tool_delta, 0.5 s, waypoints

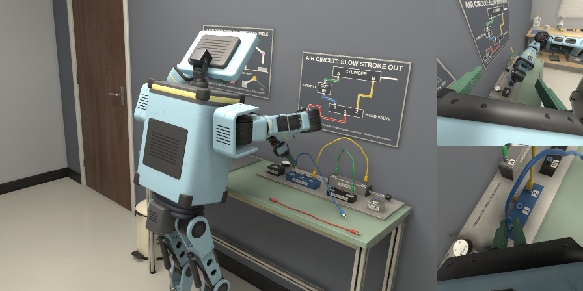R 389 710 1940, 62 78 -6, -9 0 -100, 12. L 65 314 2086, 87 32 -38, -47 26 -85, 110. Base. Camera 812, 1 31 95, 100 -2 0

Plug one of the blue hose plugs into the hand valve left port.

R492493508500507500488 L500500500
